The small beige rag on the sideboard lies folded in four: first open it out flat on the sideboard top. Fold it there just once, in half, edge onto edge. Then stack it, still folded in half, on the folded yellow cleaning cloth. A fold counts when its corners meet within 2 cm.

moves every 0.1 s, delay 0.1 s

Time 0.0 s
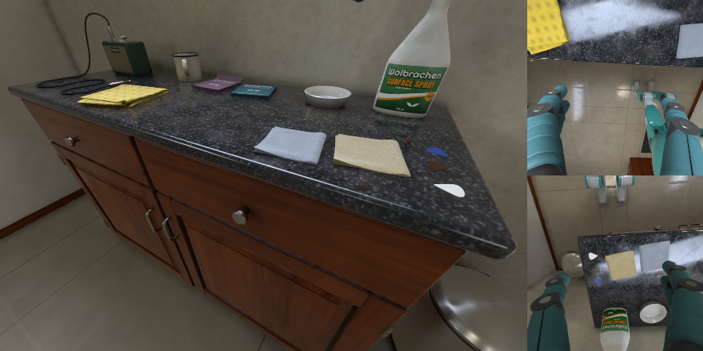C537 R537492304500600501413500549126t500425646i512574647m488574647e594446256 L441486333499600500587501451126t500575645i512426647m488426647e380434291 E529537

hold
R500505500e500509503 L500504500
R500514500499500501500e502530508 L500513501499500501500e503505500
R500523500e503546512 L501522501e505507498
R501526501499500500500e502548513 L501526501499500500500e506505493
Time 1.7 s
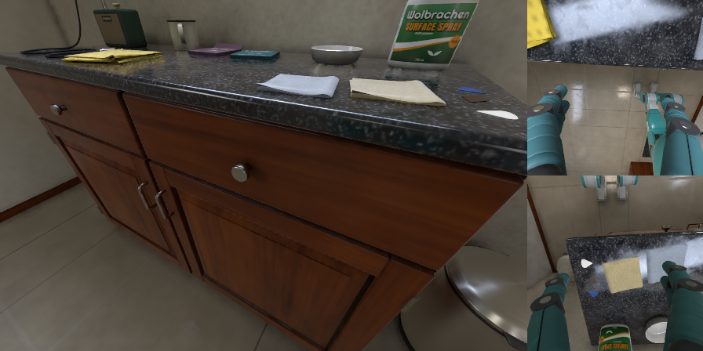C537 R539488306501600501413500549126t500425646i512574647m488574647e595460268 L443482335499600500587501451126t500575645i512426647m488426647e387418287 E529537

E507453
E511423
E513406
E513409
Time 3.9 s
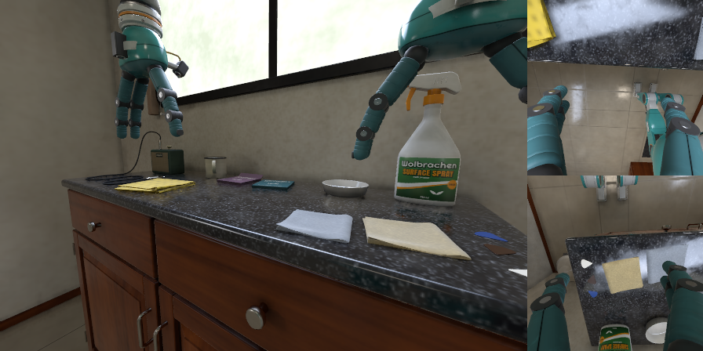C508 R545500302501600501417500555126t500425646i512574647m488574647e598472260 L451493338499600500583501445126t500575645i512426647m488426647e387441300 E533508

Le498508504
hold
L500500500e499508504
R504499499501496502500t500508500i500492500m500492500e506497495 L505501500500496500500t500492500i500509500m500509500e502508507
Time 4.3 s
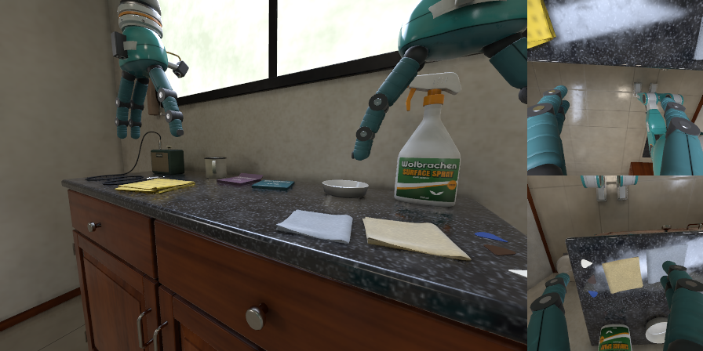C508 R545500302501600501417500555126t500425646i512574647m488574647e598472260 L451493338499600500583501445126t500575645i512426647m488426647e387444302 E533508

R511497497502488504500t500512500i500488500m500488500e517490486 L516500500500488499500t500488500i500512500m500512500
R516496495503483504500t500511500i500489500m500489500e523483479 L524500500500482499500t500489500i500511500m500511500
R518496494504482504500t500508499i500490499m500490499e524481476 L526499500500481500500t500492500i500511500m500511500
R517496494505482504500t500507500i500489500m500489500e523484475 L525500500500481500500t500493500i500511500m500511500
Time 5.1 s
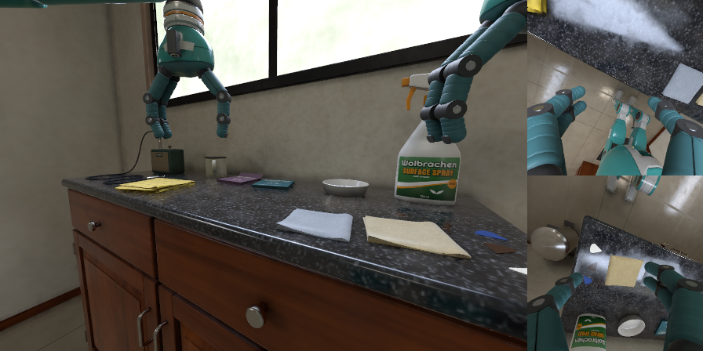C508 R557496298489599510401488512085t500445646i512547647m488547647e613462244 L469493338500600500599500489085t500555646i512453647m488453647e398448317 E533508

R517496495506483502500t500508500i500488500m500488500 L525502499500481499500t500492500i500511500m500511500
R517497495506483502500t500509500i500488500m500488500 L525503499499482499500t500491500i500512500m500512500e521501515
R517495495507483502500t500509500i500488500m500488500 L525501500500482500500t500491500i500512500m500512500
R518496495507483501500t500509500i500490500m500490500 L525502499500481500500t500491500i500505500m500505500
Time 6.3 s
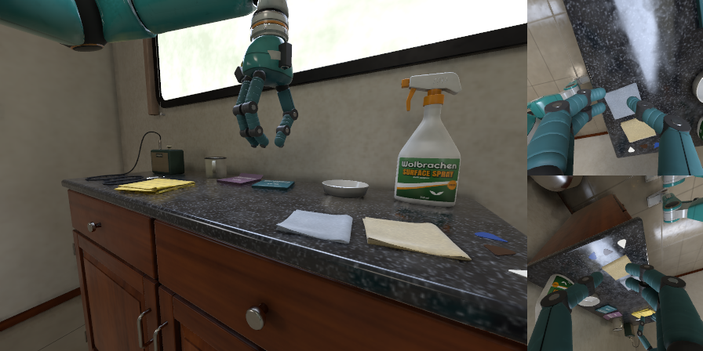C508 R579491292470591528423494436028t500476644i512521646m488521646e627469217 L502497336499600500574500568026t500523644i512480645m488480645e428451335 E533508

R517496495510484499500t500496502i500505501m500505501e504509482 L524506497500481499500e522498504
R513497496507488499500 L524506496500482499500
R506499498 L524506497500482500500
R501500500501499500500t500499500 L524507497500482500500
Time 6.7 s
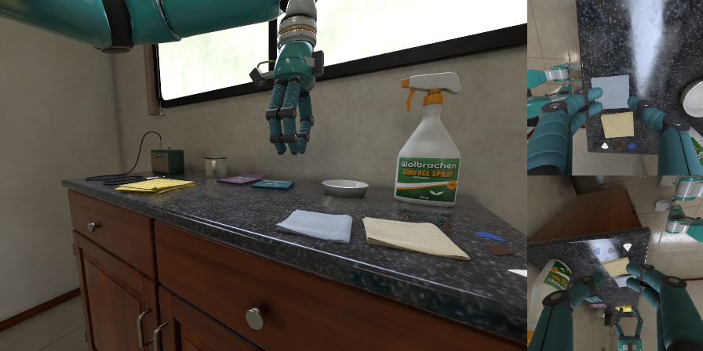C508 R585489290465588532438504422031t500475646i512523646m488523646e628472210 L513500335500600500552500586034t500526645i512475646m488475646e438451337 E533508

L524507497500482500500
L524508496500481500500
L523509495501481500500
L523509495501482500500
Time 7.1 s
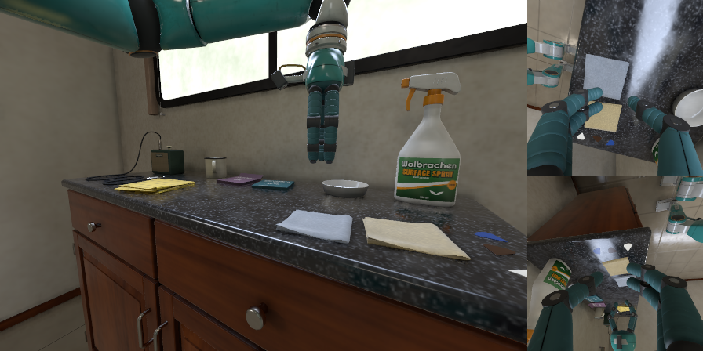C508 R585489290465588532438504422032t500475646i512524646m488524646e628472209 L524503333499600500525500597035t500526645i512474646m488474646e449452338 E533508

L523509496500482500500
L522510495500482499500
L522510495500481499500
L522511495500481500500
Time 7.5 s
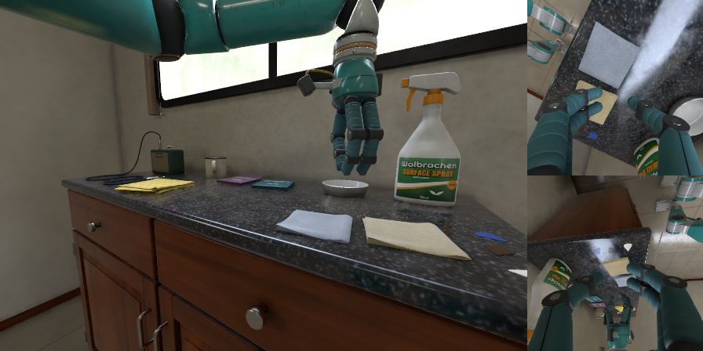C508 R585489290465588532438504422032t500475646i512524646m488524646e628472209 L534507331500600500498500600035t500526645i512474646m488474646e458454338 E533508

L522511494500482500500
L521512493501482500500
L521512493503482500500
L516510495503486501500
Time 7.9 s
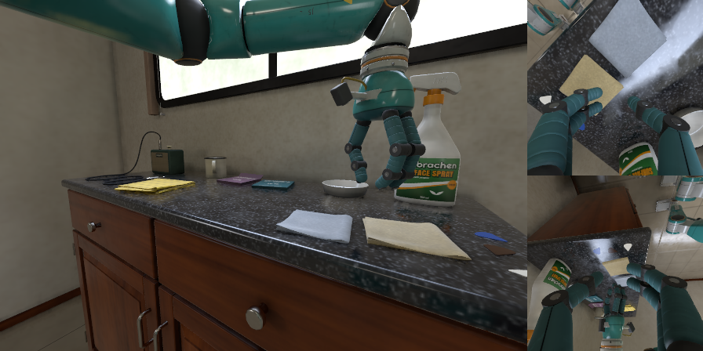C508 R585489290465588532438504422032t500475646i512524646m488524646e628472209 L543512329499600501470499595035t500526645i512474646m488474646e468456337 E533508

hold
L501501500
R500500500 L500499500500500499500
hold
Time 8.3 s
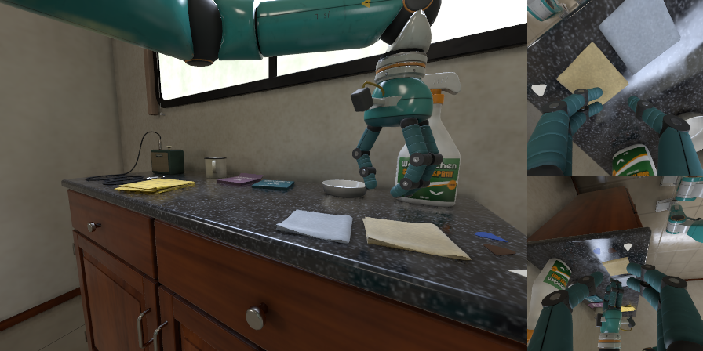C508 R585489290465588532438504422032t500475646i512524646m488524646e628472209 L546514328498600503461497592035t500526645i512474646m488474646e473457336 E533508

hold
L494515496501501501500e498502501
L489528493502502501500
L492525495
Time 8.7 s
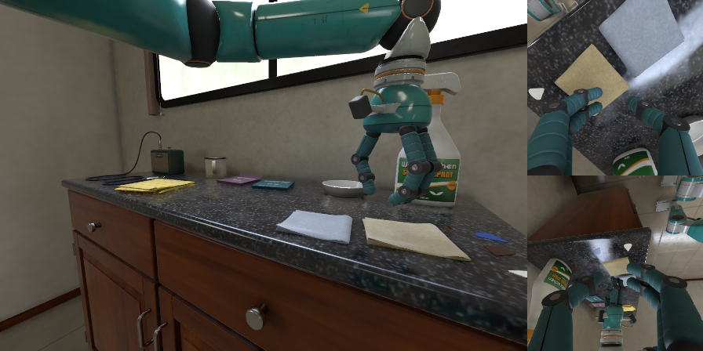C508 R585490290465588532438504422032t500475646i512524646m488524646e628472209 L544519327498600504462495592035t500526645i512474646m488474646e473457336 E533508

L497515498501500500500
L500508499
L500505500
L500504501
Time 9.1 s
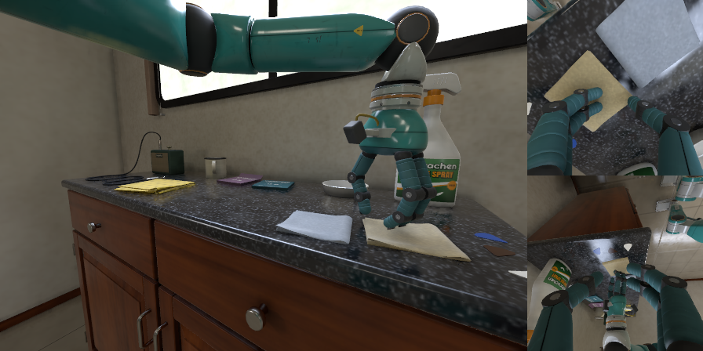C508 R585490290465588532438504422032t500475646i512524646m488524646e628472209 L543525326498600505463494593035t500526645i512474646m488474646e471460337 E533508

L500503501
L500502500
hold
hold
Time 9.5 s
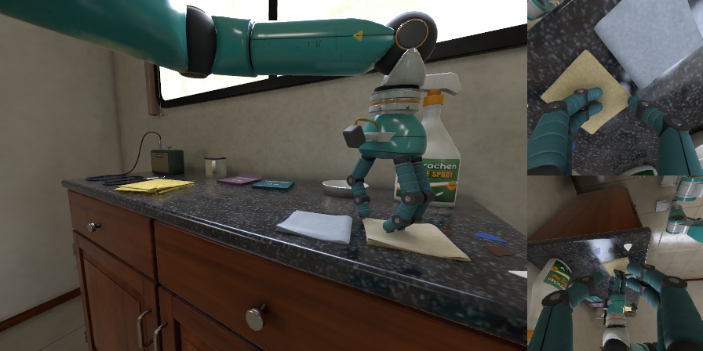C508 R585490290465588532438504422032t500475646i512524646m488524646e628472209 L543526326498600505463494593035t500526645i512474646m488474646e471461337 E533508

hold
L500501500
L500502500
L500503500
hold
L500502500
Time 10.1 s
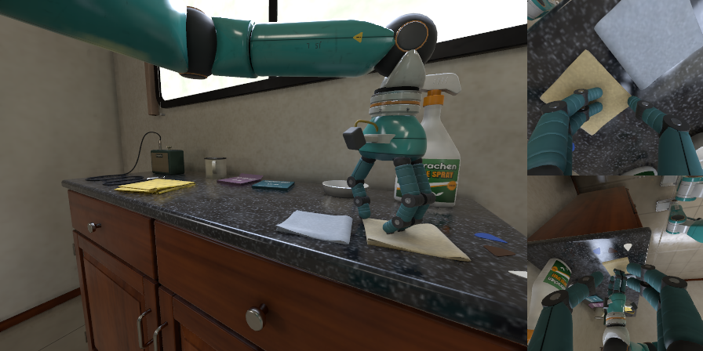C508 R585490290465588532438504422032t500475646i512524646m488524646e628472209 L543527326498600505463494593034t500526645i512475646m488475646e472461337 E533508

hold
Li500499501m500499501
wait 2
L500500500
L500498501i500498501m500498501
L500498502
L501499502i500499500m500499500
L501501501i500500499m500500499
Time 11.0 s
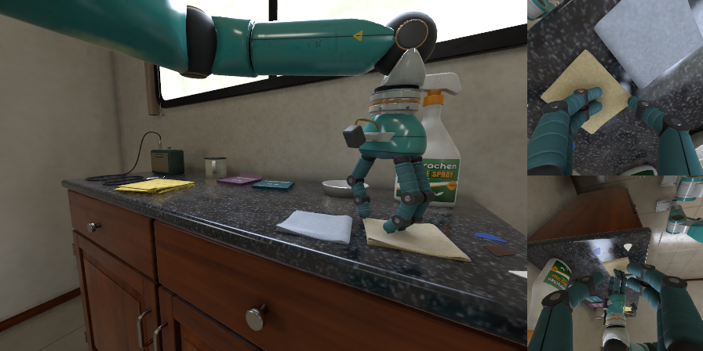C508 R585490290465588532438504422032t500475646i512524646m488524646e628472209 L543526326498600505463494593035t500526645i512474647m488474647e471461337 E533508

L501503500
L500503500
hold
hold
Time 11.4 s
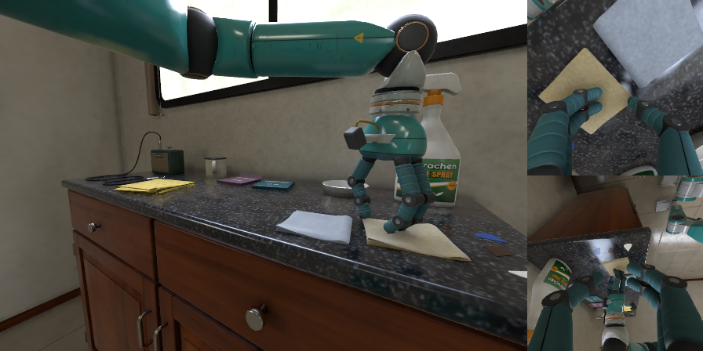C508 R585490290465588532438504422032t500475646i512524646m488524646e628472209 L544527326498600505462494593035t500526645i512474646m488474646e472461337 E533508

L500502501499500500500
L500503501t500498500i500503500m500503500
L500503499t500495499
L500503498t500486496i500510498m500510498
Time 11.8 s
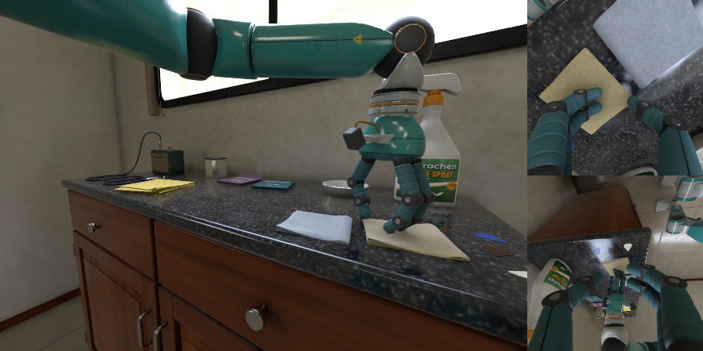C508 R585490290465588532438504422032t500475646i512524646m488524646e628472209 L544527326498600504463496593033t500525645i512475646m488475646e472462337 E533508

L501503498t500477491i500517495m500518495
R500500500 L501502498t500475489i500520493m500521493
L501501497i500516495m500516495
L501500497501500500500t500492498i500509498m500509498
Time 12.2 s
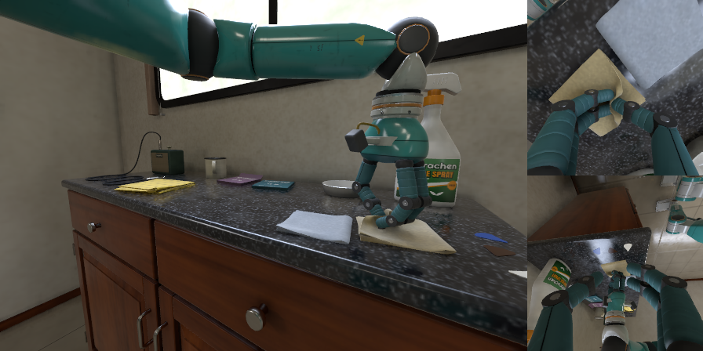C508 R585490290465588532438504422032t500475646i512524646m488524646e628472209 L544527325498600504462495593000t500503637i512491642m488492642e472462337 E533508

L501500497t500496500i500506499m500505499
L501500497501500501500t500495500i500507499m500506499
L502500498
L502500498501500500500t500497500i500506499m500505499
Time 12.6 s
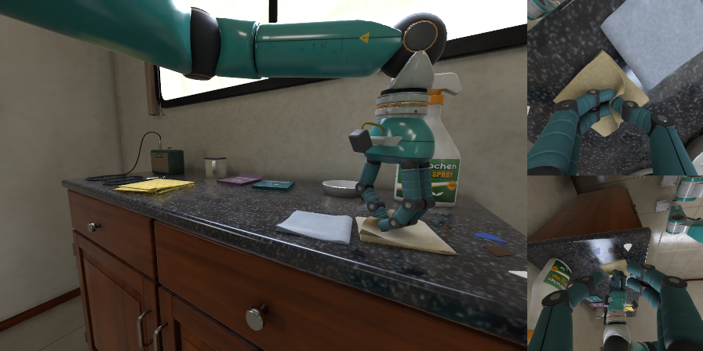C508 R585490290465588532438504422032t500475646i512524646m488524646e628472209 L544527324497600506463494593000t500503640i512491644m488492644e473462336 E533508

L500500498501500500500t500499501i500504499m500503499
Lt500502502i500502500m500501500
L500501500t500503502i500501500m500500501
Lt500504503i500499501m500499501
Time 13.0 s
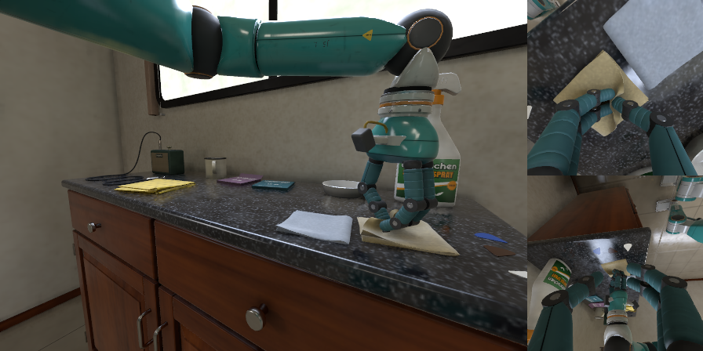C508 R585490290465588532438504422032t500475646i512524646m488524646e628472209 L545527323497600507463493592000t500504641i512492645m488492644e474461336 E533508

Lt500504502
Lt500503502i500498501m500498501
hold
Lt500502501m500497501
Li500497502
R499499502 L500501500501500500500
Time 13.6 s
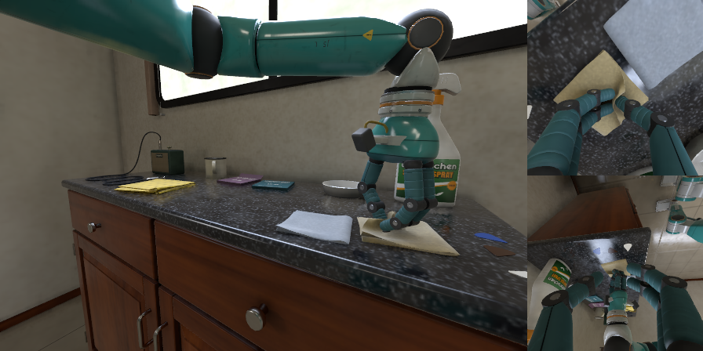C508 R585490290465588532438504422032t500475646i512524646m488524646e628472209 L545527323497600507463493592000t500509644i512492645m488492645e474461336 E533508

R498497505500499501500 L501501498t500501501i500498502m500498502
R498497507 L501502497501500501500t500497501i500502501m500501502
R497497507 L501502496i500502501m500502501
R497496507501500501500 L501502497t500496500i500503501m500503501
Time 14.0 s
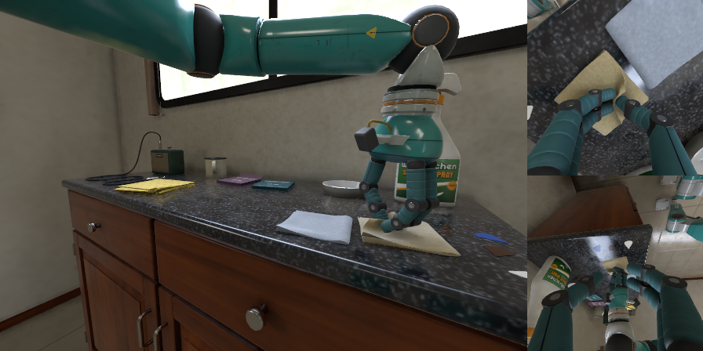C508 R584489292464588532438503421032t500475646i512524646m488524646e628472211 L545527323497600508463491592000t500509645i512493646m488493646e475461336 E533508

R497496507501499501500 Lt500495500i500503501m500503501
R497497507 L500501499t500496500i500504501m500503501
R497498507500500501500 L500500500t500499499i500505500m500505500
R496497508500500501500 L500494500t500495498i500502499m500502499
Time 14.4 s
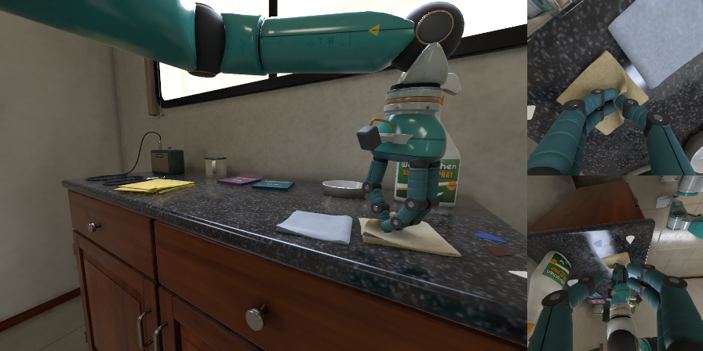C508 R583487295463587532439503421032t500475646i512524646m488524646e627472215 L545526322496600508463491592000t500508647i512495647m488495647e475461336 E533508

R496497508 L500485500t500483492i500511495m500510495
R496498507501499501500 L500472497500506499500t500473485i500518490m500517490
R496498506 L500462493500513498500t500469481i500523487m500522488
R496498506 L500457491501516498500t500470481
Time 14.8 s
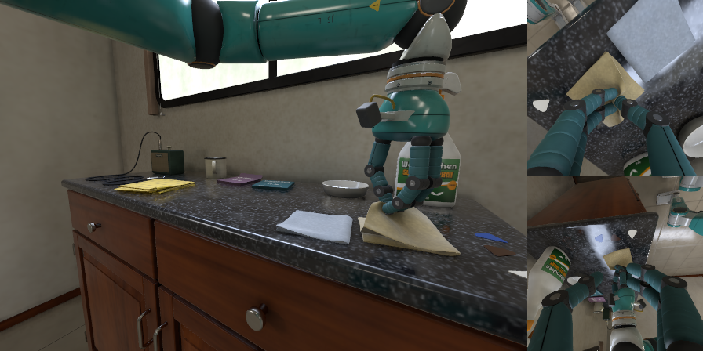C508 R581486298461586532440503420032t500475646i512524646m488524646e626473218 L545518321498600508468491595000t500507646i512495647m488496646e475458335 E533508

R496498507500500501500 L499456491501517498500m500521488
R496499507500499501500 L499456490501517498500
R495499507501499501500 L500457490502517498500e497477494
R495499507 L500459492502517499500
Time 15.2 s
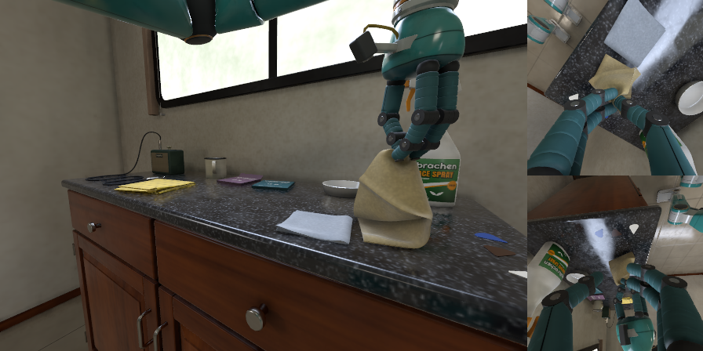C508 R579485301460586532441502420032t500475646i512524646m488524646e625473222 L545498317504599510493490599000t500506646i512496647m488496646e472449334 E533508

R495499506500500501500 L499461493502517499500
R495499507 L499467495502518499500
R495500507500499501500 L499475497502518499500
R496500507501499501500 L498481500502518500500
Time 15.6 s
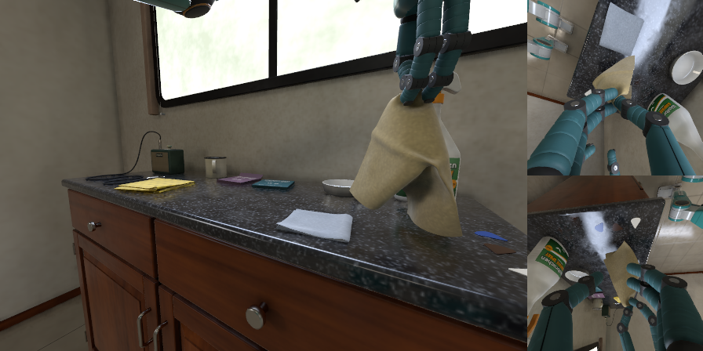C508 R577484304459585532441502419032t500475646i512524646m488524646e624473225 L545482315508599512520487597000t500506646i512496647m488496646e471440332 E533508

R495501506 L498484502502518500500
R495501506501500501500 L497485503503518500500
R495500506 L496486504503518500500
R495501506500499501500 L495487505503518500500
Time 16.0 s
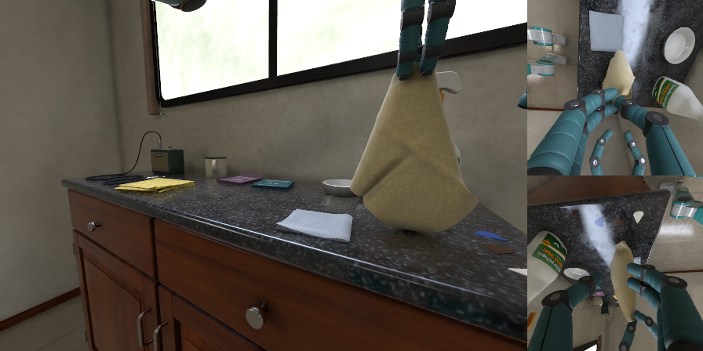C508 R575485307457584533441502419032t500475646i512524646m488524646e623473228 L544475316512598513546483587000t500506646i512496647m488496646e469438331 E533508

R494501506500499501500 L495488506503518500500
R494502506 L494489507503518500500
R494502506501500501500 L493490508503518500500
R494502506 L492491509504518500500
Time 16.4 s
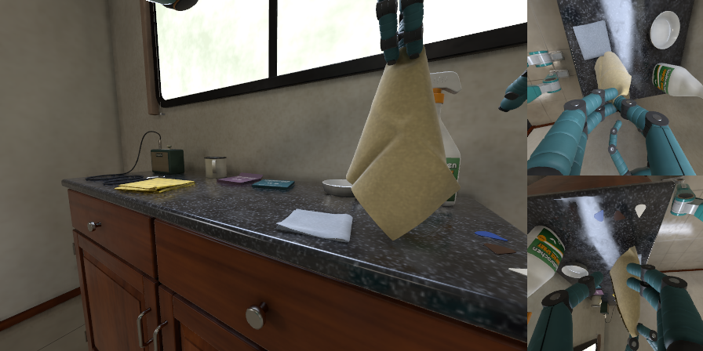C508 R572485310456584533442501418032t500475646i512524646m488524646e622474230 L541470318516598514568480571000t500506646i512496647m488496646e466438332 E533508

R495502506500499501500 L492491510504518500500
R495502506500499501500e498499504 L491493510504518500500
R494503505 L491494510504518500500
R494502505501500501500 L491494510504518500500e486500502
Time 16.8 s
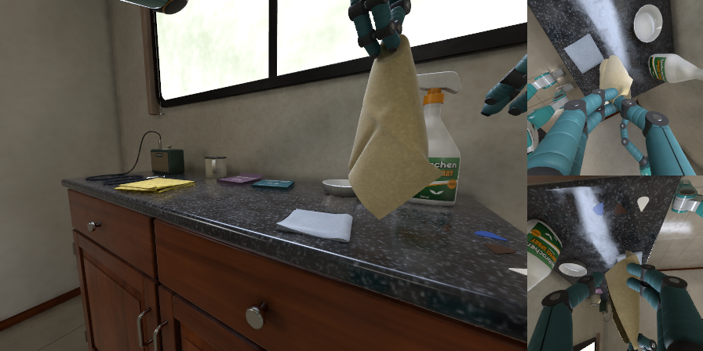C508 R570486312454583533443501418032t500475646i512524646m488524646e620474233 L538466323519597514584476548000t500505646i512496647m488496646e461438333 E533508

R494503505 L491495511504518500500
R495503505500499501500 L490496511505518500500
R495504505500499501500 L490497511505517500500
R494503505 L490497511505517500500
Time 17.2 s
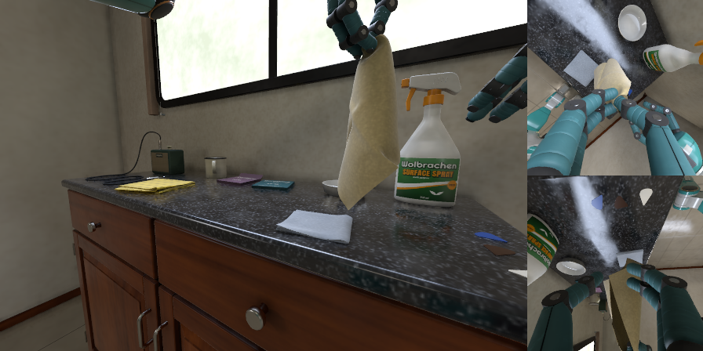C508 R567488315453582533444500417032t500475646i512524646m488524646e619475234 L534464327523596515594474522000t500505646i512496647m488496646e455439334 E533508

R494503505501500501500 L491497511505518501500
R494503505 L490497511505518501500
R495504504500499501500 L490499511505518500500
R494504504500499501500 L491499511505516500500
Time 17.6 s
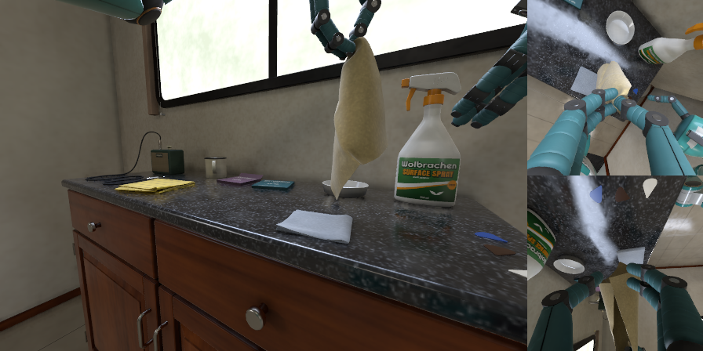C508 R565489317452581533444501417032t500475646i512524646m488524646e618477236 L529463332527595516596474494000t500505646i512496647m488496646e449441335 E533508

R494504504 L492499510505515501500
R495504504501500501500 L493500508505513501500
R495505504 L494500507504511500500
R494505504500499501500 L494499506503509500500
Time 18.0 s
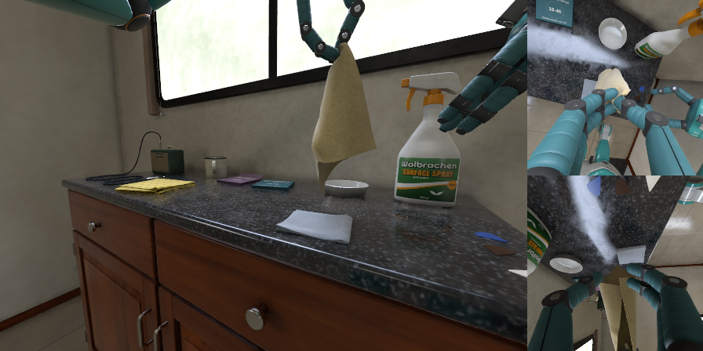C508 R562491319450580533445500417032t500475646i512524646m488524646e617478238 L526463336529594516593476471000t500505646i512496647m488496646e444443335 E533508

R494504504500499501500 L495500506503508500500
R494504504 L497500504502506500500
R494504504501500501500 L497500503502504500500
R496503503 L498500502501503500500
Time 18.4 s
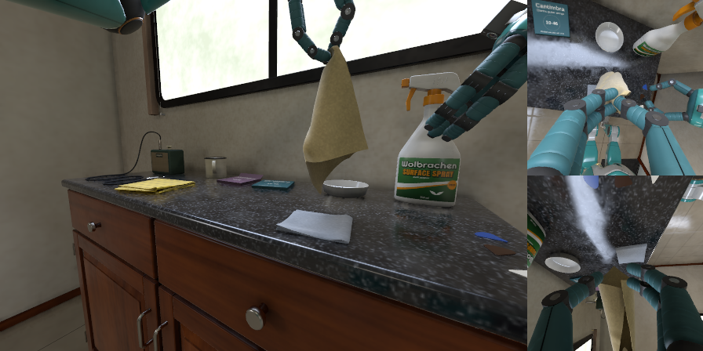C508 R559493320449579533446500416032t500475646i512524646m488524646e616480240 L524463338531594516589477461000t500505646i512496647m488496646e441444335 E533508

hold
hold
hold
hold
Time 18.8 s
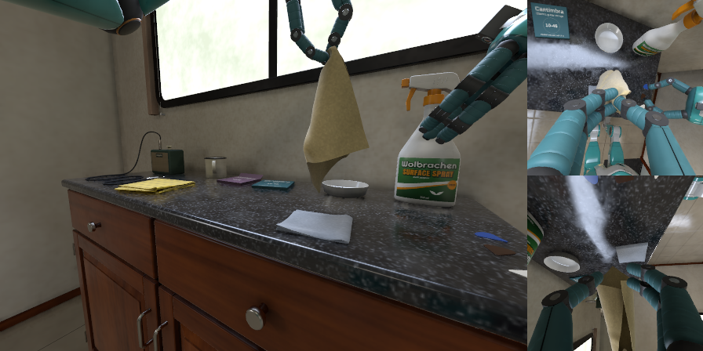C508 R559493321449579534445500416032t500475646i512524646m488524646e615480240 L524463339531594516588477459000t500505646i512496647m488496646e441445335 E533508

hold
hold
hold
hold
